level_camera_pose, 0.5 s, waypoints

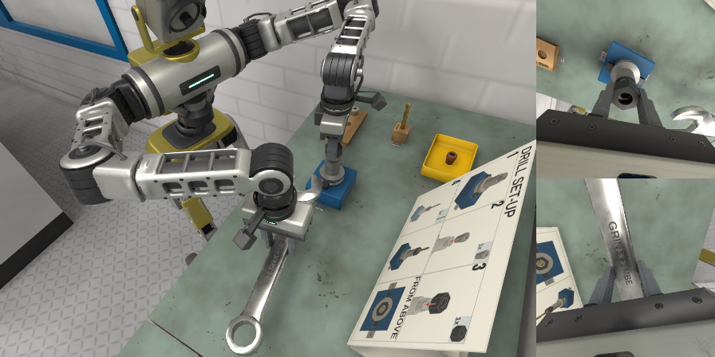R -27 563 338, 0 100 -1, -93 0 37, 37. L 106 562 589, 0 100 0, -32 0 -95, 36. Base. Camera 713, -7 74 67, 100 9 0
R493641334500600499407500537037 L526640397500600500468500405036 B500500500

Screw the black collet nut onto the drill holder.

R493640335500600499407500537027 L527640398500600500400500493025
